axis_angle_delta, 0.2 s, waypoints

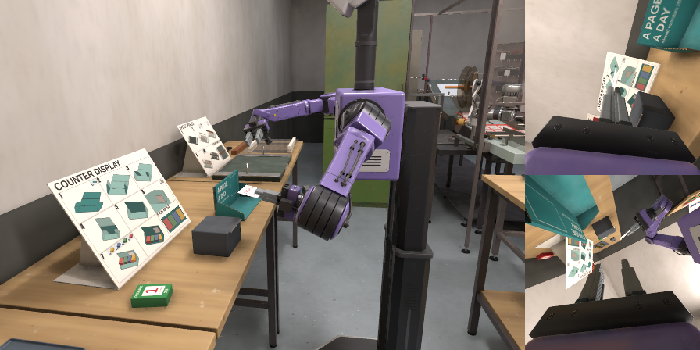R 446 -212 1124, -1 94 -35, -95 10 28, 33. L 365 135 1025, 97 -15 19, 19 -4 -98, 0. Base. Camera 178 1159 1374, 16 -95 -27, -99 -16 -3

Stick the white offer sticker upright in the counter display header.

right position: -0.4 0.4 -0.6; rotation: 0.26 0.90 -0.35 8.6
left position: 0.2 -4.9 1.4; rotation: -0.15 -0.92 -0.37 5.4
base: 0.0 0.0 0.0
